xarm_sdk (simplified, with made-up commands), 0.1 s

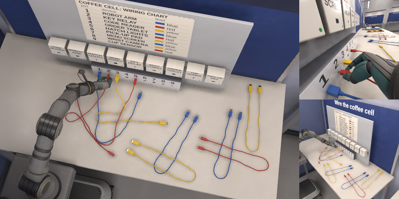R 638 -143 57, 76 -4 -65, -6 -100 0, 1, tips 11 29 104, 13 49 105, 6 37 54. Base. Camera -85 -509 1755, 36 8 -93, 21 -98 0
arm.set_servo_cartesian([637.6, -143.3, 57.0, 180.0, -49.8, -3.3])
arm.set_gripper_position(12)
arm.move_thumb(11.0, 29.2, 103.6)
arm.move_index(13.4, 48.6, 104.6)
arm.move_middle(5.8, 37.3, 53.6)
base.move(0.0, 0.0, 0.0)

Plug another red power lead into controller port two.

arm.set_servo_cartesian([640.4, -142.4, 56.5, 180.0, -49.9, -3.3])
arm.set_gripper_position(0)
arm.move_thumb(13.9, 38.9, 100.4)
arm.move_index(15.3, 39.6, 101.3)
arm.move_middle(5.8, 37.2, 53.5)
base.move(0.1, 0.2, 0.0)
